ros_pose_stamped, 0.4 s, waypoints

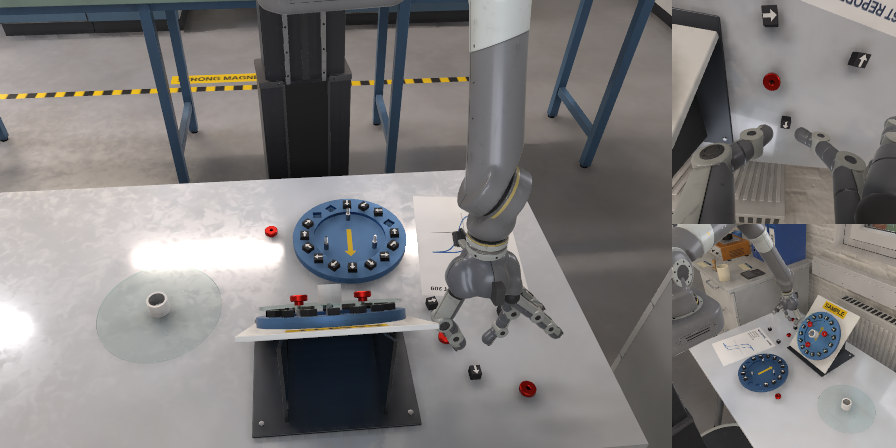R 677 158 820, 19 0 -98, 2 100 1, 28, tips 0 -27 176, 30 125 157, 0 25 178, -30 125 156. Base. Camera 1176 -184 1600, -71 15 -69, 20 98 1
pose: {position: {x: 0.6771, y: 0.1583, z: 0.8201}, orientation: {x: 0.012, y: 0.995, z: 0.002, w: 0.094}}
gripper: {position: 0.0283}
thumb: {thumb_x: 0.0000, thumb_y: -0.0268, thumb_z: 0.1757}
index: {index_x: 0.0303, index_y: 0.1251, index_z: 0.1566}
middle: {middle_x: 0.0000, middle_y: 0.0248, middle_z: 0.1779}
ring: {ring_x: -0.0303, ring_y: 0.1250, ring_z: 0.1565}
base: {forward: 0.0000, left: 0.0000, turn_left: 0.000}

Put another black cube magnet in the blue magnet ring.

pose: {position: {x: 0.6995, y: 0.1619, z: 0.7873}, orientation: {x: 0.063, y: 0.992, z: 0.007, w: 0.105}}
thumb: {thumb_x: 0.0000, thumb_y: -0.0265, thumb_z: 0.1755}
index: {index_x: 0.0303, index_y: 0.1254, index_z: 0.1568}
middle: {middle_x: 0.0000, middle_y: 0.0249, middle_z: 0.1779}
ring: {ring_x: -0.0303, ring_y: 0.1250, ring_z: 0.1566}
base: {forward: 0.0001, left: 0.0000, turn_left: 0.000}
